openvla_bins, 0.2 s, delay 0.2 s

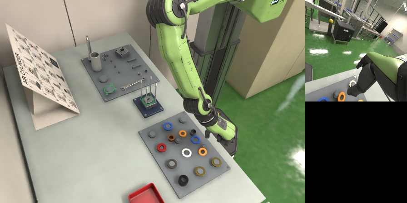R 242 136 891, 1 60 80, 95 24 -18, 45, tips 15 6 125, 15 89 126, 6 44 74, -10 40 66. Base. Camera 881, 3 -64 -77

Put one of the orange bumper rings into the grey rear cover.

119 130 133 125 127 132 72 129 135 127 129 121 127 128 128 126 128 128 126 128 128 128
